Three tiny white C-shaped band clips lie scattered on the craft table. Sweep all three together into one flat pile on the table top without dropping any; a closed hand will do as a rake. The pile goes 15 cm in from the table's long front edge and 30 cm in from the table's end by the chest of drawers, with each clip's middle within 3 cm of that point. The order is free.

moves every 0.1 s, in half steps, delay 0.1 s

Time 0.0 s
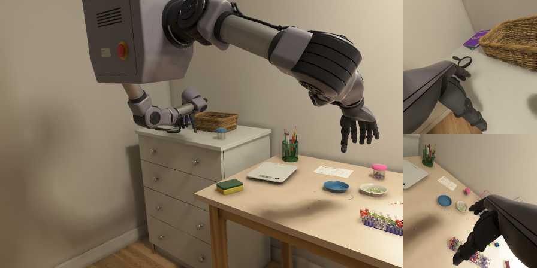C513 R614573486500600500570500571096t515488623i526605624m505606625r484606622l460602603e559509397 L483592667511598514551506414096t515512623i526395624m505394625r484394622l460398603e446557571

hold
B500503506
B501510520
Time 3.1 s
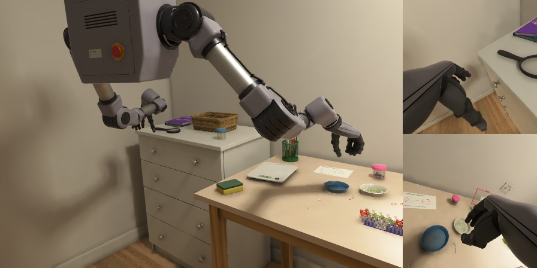C513 R629597531512598516597485519018t515529625i522563626m505562626r488562622l468566609e546547456 L424592680507598516571506430096t515512623i526395624m505394625r484394622l460398603e413557577

R485582516504536504500t500504500i500495500m500497500r500497500l501495500
R469586531504536507500t500501499i500497499l501497500
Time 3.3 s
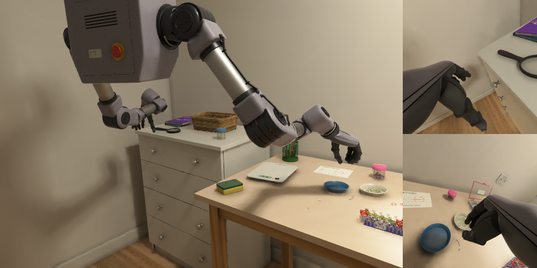C513 R629603532512598516599486508012t515533625i522561626m505560626r488560622l469562609e543550460 L424592680507598516571506430096t515512623i526395624m505394625r484394622l460398603e413557577

R456584540504532507500t500502500
R445578553503528506500m500499500
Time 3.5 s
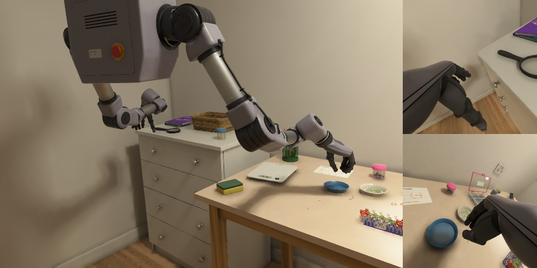C513 R625612535511598516599489496010t515534624i521558625m505559626r488559622l469561609e538555469 L424592680507598516571506430096t515512623i526395624m505394625r484394622l460398603e413557577

R439570558501524507500t500501500i500499500m500498500r500497500l500498500
R448550553500516506500t500503500i500496501m500494500r501494500l501495500
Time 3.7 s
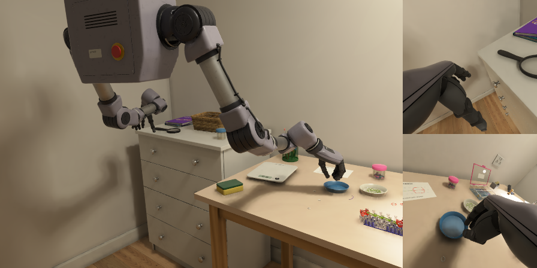C513 R618622542510598516598492484008t515535625i521558625m505558626r488559622l469560609e530560483 L424592680507598516571506430096t515512623i526395624m505394625r484394622l460398603e413557577

R460536542500510503500t500506500l501495500
R479518522500506503500i500495500m500494500r500494499l501495500
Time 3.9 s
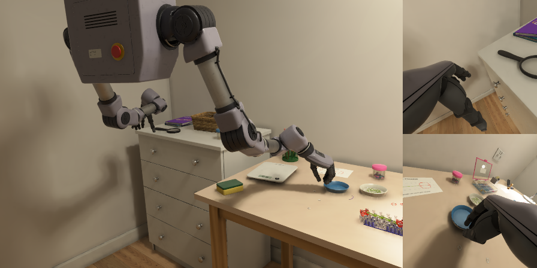C513 R614625546510598515598493481004t515536625i521557626m505555626r489555622l470557609e528561486 L424592680507598516571506430096t515512623i526395624m505394625r484394622l460398603e413557577

Rt500506499i500495499l501496500
R500500500500500500500i500495499m500498499r500498500
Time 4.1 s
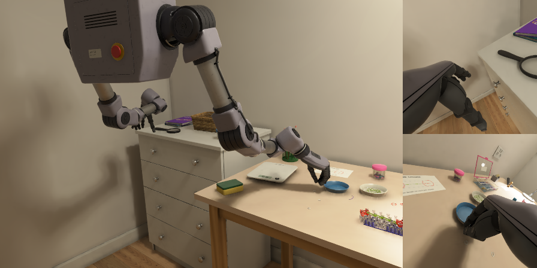C513 R612627548509598515598494479000t515541625i521553626m505551626r489551621l471553610e527561490 L424592680507598516571506430096t515512623i526395624m505394625r484394622l460398603e413557577

Rt501508497i499494498m500497498
Rt501509497i499494498
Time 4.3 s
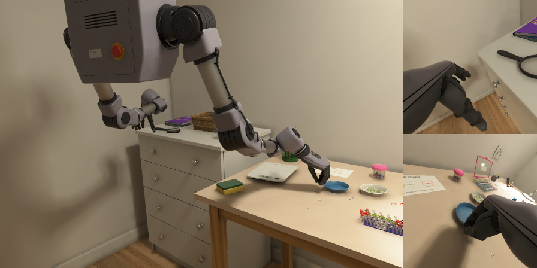C513 R612627548509598515598494479000t515542624i521552626m505551625r489551622l471552609e527562490 L424592680507598516571506430096t515512623i526395624m505394625r484394622l460398603e413557577

Rt501508497
R501504499
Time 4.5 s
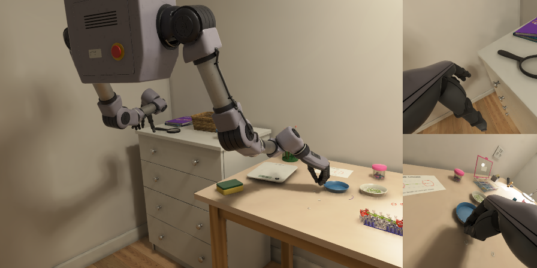C513 R612627548509598515598494479000t515542624i521552626m505550625r489551622l471552609e526562490 L424592680507598516571506430096t515512623i526395624m505394625r484394622l460398603e413557577

R500510497501500501500t501506498
R500512497
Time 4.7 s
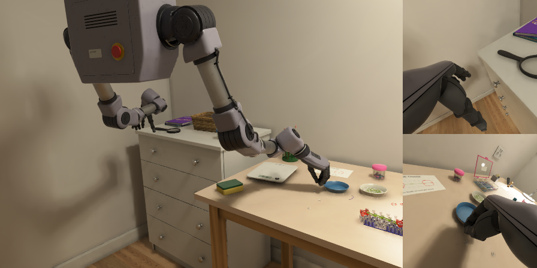C513 R612627548509598516598494479000t515542624i521552626m505550625r489551622l471552609e527562490 L424592680507598516571506430096t515512623i526395624m505394625r484394622l460398603e413557577

R500512497i500495498
R499510499500500503500
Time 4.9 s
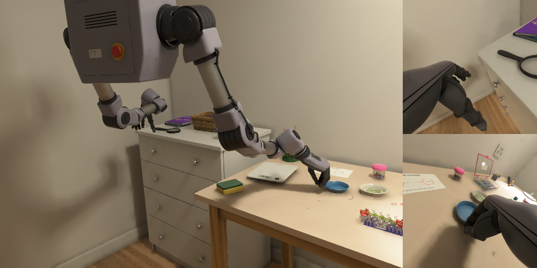C513 R612629548509598516598495479000t515542624i521552626m505550625r489551622l471552609e527561490 L424592680507598516571506430096t515512623i526395624m505394625r484394622l460398603e413557577

R497512500
R500512500t501506498
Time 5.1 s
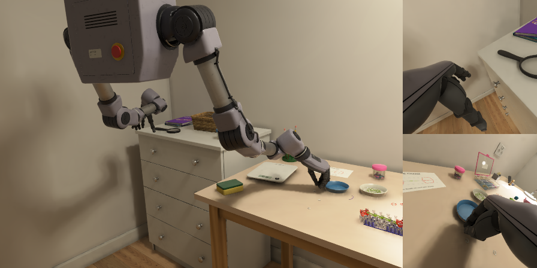C513 R612630548507598516598496479000t515542624i521552625m505550625r489551622l471552609e527561491 L424592680507598516571506430096t515512623i526395624m505394625r484394622l460398603e413557577

R500512500
R500510500501500501500
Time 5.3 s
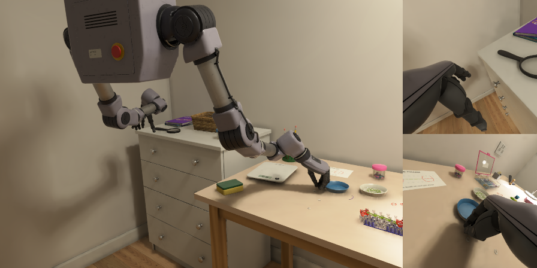C513 R612631548507598516598496479000t515542624i521552625m505550625r489551622l471552609e527561491 L424592680507598516571506430096t515512623i526395624m505394625r484394622l460398603e413557577

R500512500
R500512500
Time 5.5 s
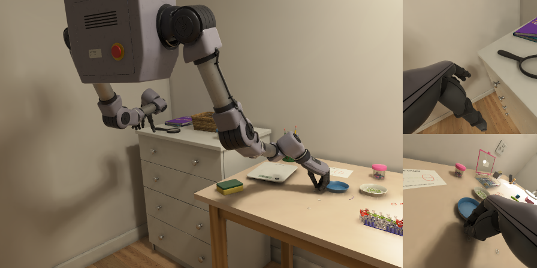C513 R612632548507598516598497479000t515542624i521552625m505550625r489551622l471552609e527561491 L424592680507598516571506430096t515512623i526395624m505394625r484394622l460398603e413557577

R500510500
R500510500
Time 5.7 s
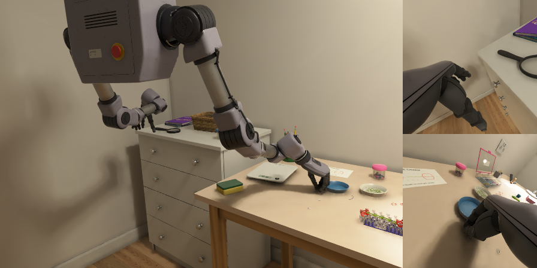C513 R612633548507598516598497479000t515542624i521552625m505550625r489551622l471552609e527561492 L424592680507598516571506430096t515512623i526395624m505394625r484394622l460398603e413557577

R500500500m500499500
hold
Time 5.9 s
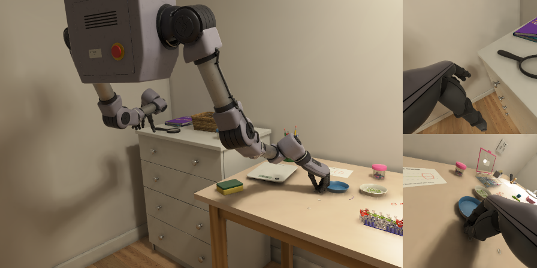C513 R612633548507598516598497479000t515542624i521552625m505549624r489550622l471552609e527561492 L424592680507598516571506430096t515512623i526395624m505394625r484394622l460398603e413557577

R499500499
hold
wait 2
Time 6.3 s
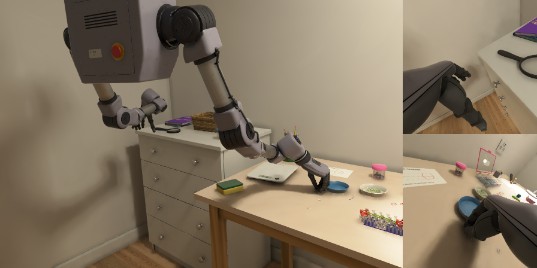C513 R612633548507598516598497479000t515542624i521552625m505550625r489551622l471552609e527561492 L424592680507598516571506430096t515512623i526395624m505394625r484394622l460398603e413557577

R499502499
R497504497
R490504495
R480504493
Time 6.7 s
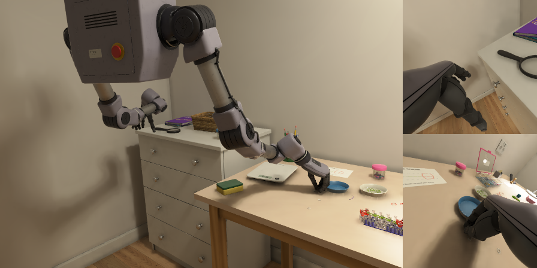C513 R612633547507598516598497479000t515542624i521552625m505550625r489551622l471552609e527561492 L424592680507598516571506430096t515512623i526395624m505394625r484394622l460398603e413557577

R464504487
R451504482
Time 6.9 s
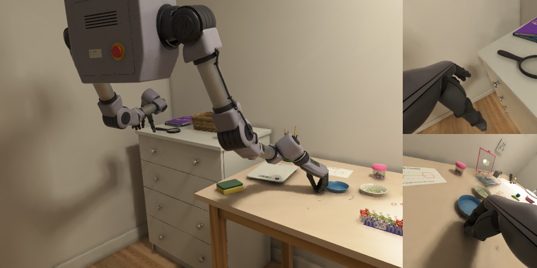C513 R610633547507598516598496479000t515542624i521552625m505550625r489551622l471552609e526562491 L425592680507598516571506430096t515512623i526395624m505394625r484394622l460398603e413557577

R443504479
R440504479499502501500
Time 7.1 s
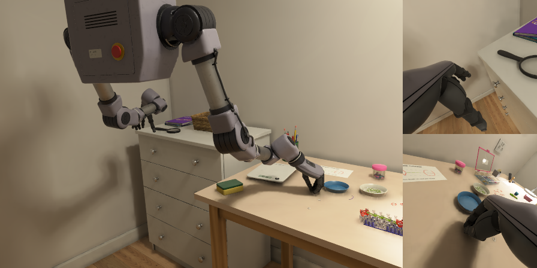C513 R604633545507598516598496479000t515542624i521552625m505550625r489551622l471552609e522563487 L424592680507598516571506430096t515512623i526395624m505394625r484394622l460398603e413557577

R439504477
R439504477500500500500
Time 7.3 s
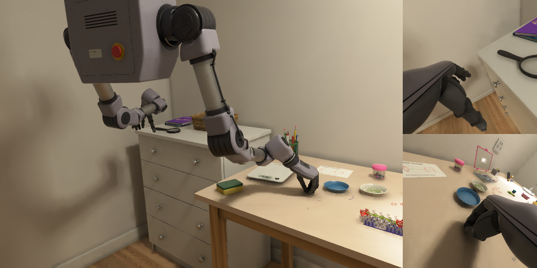C513 R597633542507599516598496479000t515542624i521552625m505550625r489551622l471552609e516565482 L424592680507598516571506430096t515512623i526395624m505394625r484394622l460398603e413557577

R439504477
R440504479
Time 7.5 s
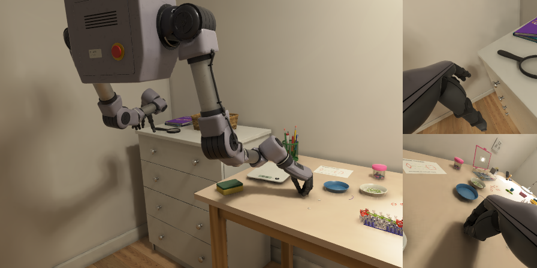C513 R591633540507598516598496479000t515542624i521552625m505550625r489551622l471552609e511565478 L424592680507598516571506430096t515512623i526395624m505394625r484394622l460398603e413557577

R437504479
R439504477
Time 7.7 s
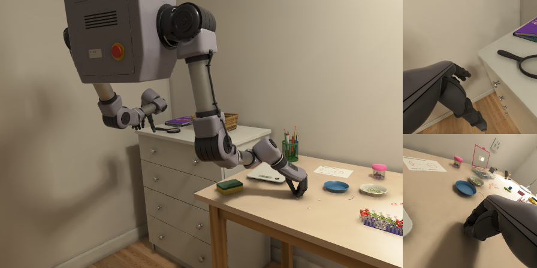C513 R585633538507598516598496479000t515542624i521552625m505550625r489551622l471552609e506565475 L424592680507598516571506430096t515512623i526395624m505394625r484394622l460398603e413557577

R439504477
R439504477
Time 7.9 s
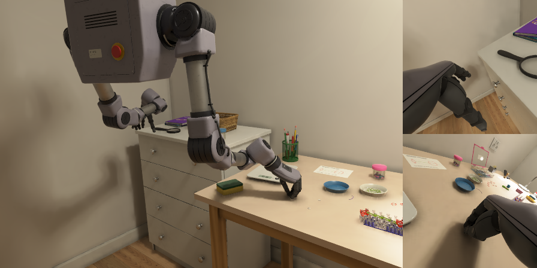C513 R578633536507598516598496479000t515542624i521552625m505550625r489551622l471552609e501565472 L424592680507598516571506430096t515512623i526395624m505394625r484394622l460398603e413557577

R441504480
R447504481
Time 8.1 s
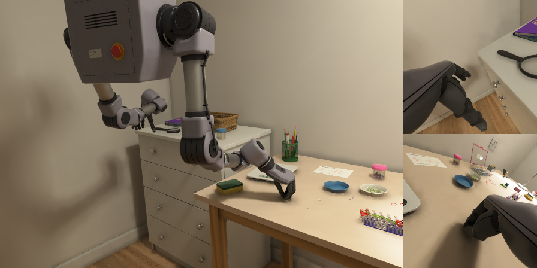C513 R572633534507598516598496479000t515542624i521552625m505550625r489551622l471552609e495565470 L424592680507598516571506430096t515512623i526395624m505394625r484394622l460398603e413557577

R460504485
R472502490
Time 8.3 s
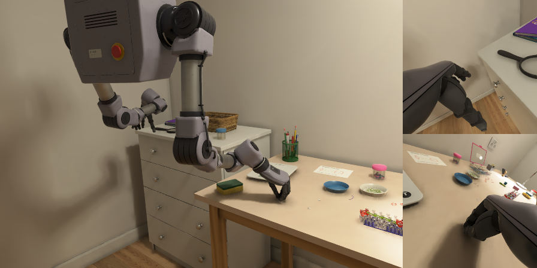C513 R568633533507598516598496479000t515542624i521552625m505550625r489551622l471552609e492564468 L424592680507598516571506430096t515512623i526395624m505394625r484394622l460398603e413557577

R487494495
R503482500500502500500
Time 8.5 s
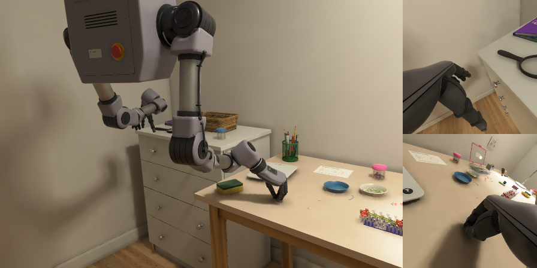C513 R566633532507598516598496479000t515542624i521552625m505550625r489551622l471552609e490564468 L424592680507598516571506430096t515512623i526395624m505394625r484394622l460398603e413557577

R528468498500512500500
R550460495500522500500
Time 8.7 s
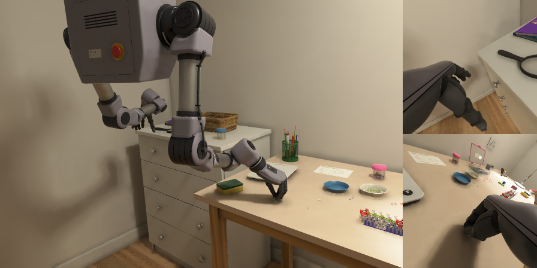C513 R568630532508598516597496476000t515542624i521552625m505550625r489551622l471552609e492564468 L424592680507598516571506430096t515512623i526395624m505394625r484394622l460398603e413557577

R575464491500528500500
R594474487500532500500
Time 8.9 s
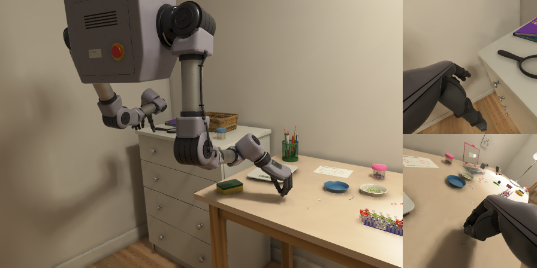C513 R576626531509598515594497466000t515542624i521552625m505550625r489551622l471552609e497565469 L424592680507598516571506430096t515512623i526395624m505394625r484394622l460398603e413557577

R605484485500532500500
R607490484497532500500
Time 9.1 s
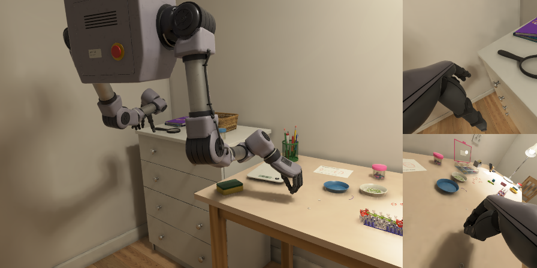C513 R584625529510598515591497458000t515542624i521552625m505550625r489551622l471552609e502565470 L424592680507598516571506430096t515512623i526395624m505394625r484394622l460398603e413557577

R604500484497532500500
R601506486499532499500
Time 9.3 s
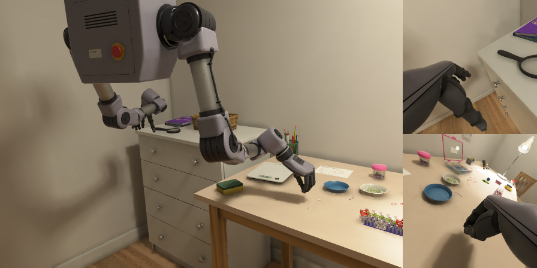C513 R597624527512599512584497446000t515542624i521552625m505550625r489551622l471552609e517564474 L424592680507598516571506430096t515512623i526395624m505394625r484394622l460398603e413557577

R581510488500528500500
R554510491500522500500
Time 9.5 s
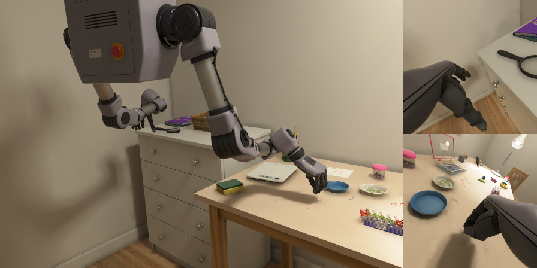C513 R605625526513598511579496439000t515542624i521552625m505550625r489551622l471552609e521563477 L424592680507598516571506430096t515512623i526395624m505394625r484394622l460398603e413557577

R526508496
R509504498499504499500
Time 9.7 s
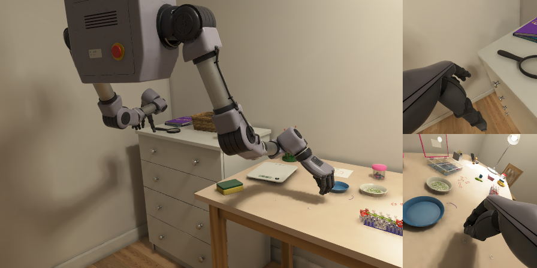C513 R610626525514599511574497433000t515542624i521552625m505550625r489551622l471552609e527562481 L424592680507598516571506430096t515512623i526395624m505394625r484394622l460398603e413557577

R500500500
hold
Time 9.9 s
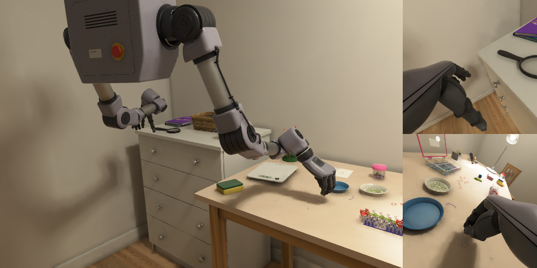C513 R610626524514599510574496433000t515542624i521552625m505550625r489551622l471552609e527562481 L424592680507598516571506430096t515512623i526395624m505394625r484394622l460398603e413557577

hold
hold
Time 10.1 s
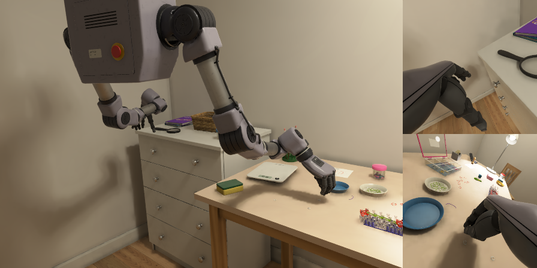C513 R610626525514598510574496433000t515542624i521552625m505550625r489551622l471552609e527562482 L424592680507598516571506430096t515512623i526395624m505394625r484394622l460398603e413557577

R500520500497500497500
R499536501495500494500
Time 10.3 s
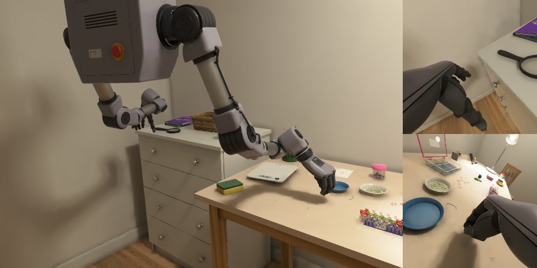C513 R610628525515598509574495433000t515542624i521552625m505550625r489551622l471552609e526562483 L424592680507598516571506430096t515512623i526395624m505394625r484394622l460398603e413557577

R496540504495500494500
R494530503
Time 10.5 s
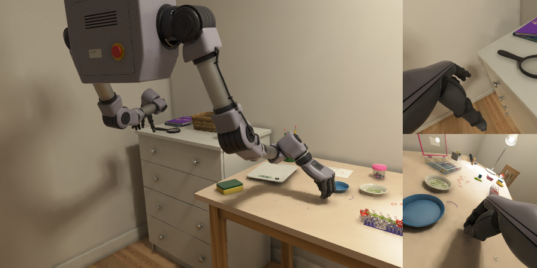C513 R610631525516598508574493433000t515542624i521552625m505550625r489551622l471552609e526562484 L424592680507598516571506430096t515512623i526395624m505394625r484394622l460398603e413557577

R490516501
R483504502
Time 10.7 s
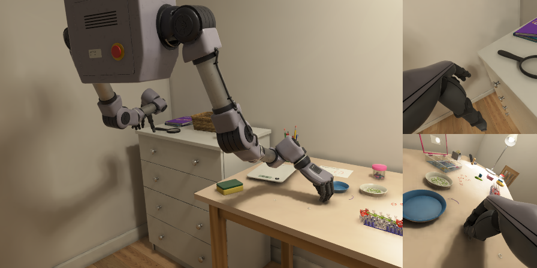C513 R610633525517598507574491433000t515542624i521552625m505550625r489551622l471552609e525562486 L424592680507598516571506430096t515512623i526395624m505394625r484394622l460398603e413557577

R464504505
R450504508
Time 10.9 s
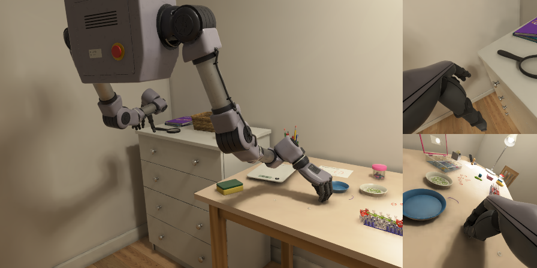C513 R607633526518598507574491433000t515542624i521552625m505550625r489551622l471552609e523563486 L425592680507598516571506430096t515512623i526395624m505394625r484394622l460398603e413557577

R442504507
R437504508
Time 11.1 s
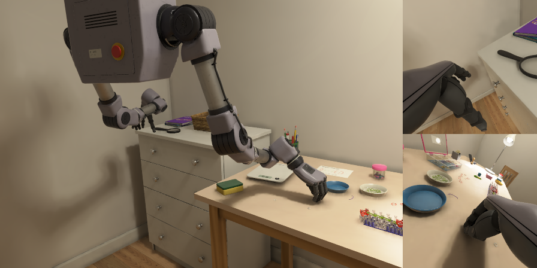C513 R603633526518598507574491433000t515542624i521552625m505550625r489551622l471552609e521563485 L424592680507598516571506430096t515512623i526395624m505394625r484394622l460398603e413557577

R436504510
R434504511
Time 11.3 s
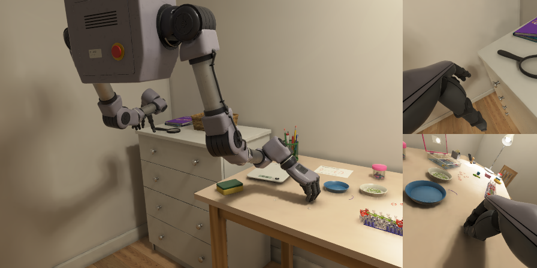C513 R596633528518598507574491433000t515542624i521552625m505550625r489551622l471552609e517564484 L424592680507598516571506430096t515512623i526395624m505394625r484394622l460398603e413557577

R436504510
R436504510
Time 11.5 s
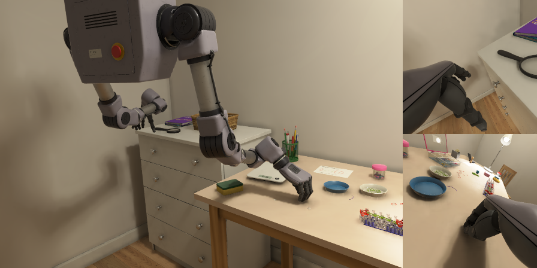C513 R588633529518598507574491433000t515542624i521552625m505550625r489551622l471552609e509566484 L424592680507598516571506430096t515512623i526395624m505394625r484394622l460398603e413557577

R436504510
R436504510
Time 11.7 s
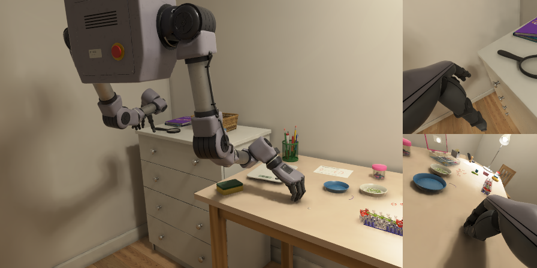C513 R582633531518598507574491433000t515542624i521552625m505550625r489551622l471552609e504566484 L424592680507598516571506430096t515512623i526395624m505394625r484394622l460398603e413557577

R439504510
R444504507
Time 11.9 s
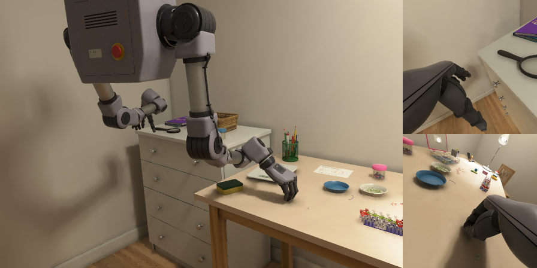C513 R578633531518598507574491433000t515542624i521552625m505550625r489551622l471552609e502566484 L424592680507598516571506430096t515512623i526395624m505394625r484394622l460398603e413557577

R456504505
R472502502
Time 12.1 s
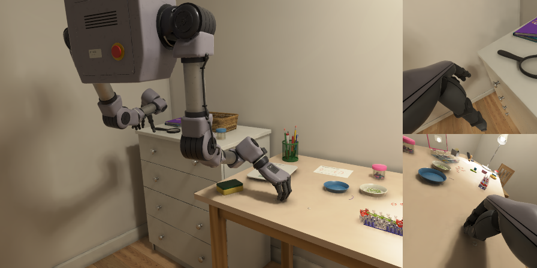C513 R572633532518598507574491433000t515542624i521552625m505550625r489551622l471552609e497566484 L424592680507598516571506430096t515512623i526395624m505394625r484394622l460398603e413557577

R489494499
R503482497
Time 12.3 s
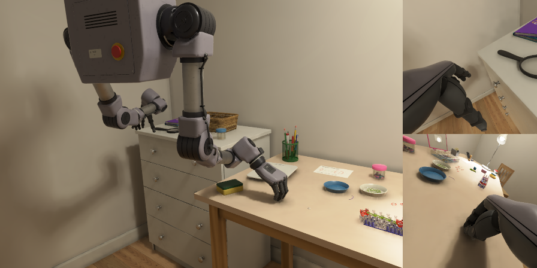C513 R570633533517598507574492433000t515542624i521552625m505550625r489551622l471552609e494566484 L424592680507598516571506430096t515512623i526395624m505394625r484394622l460398603e413557577

R516470488500510500500
R527464476500520500500
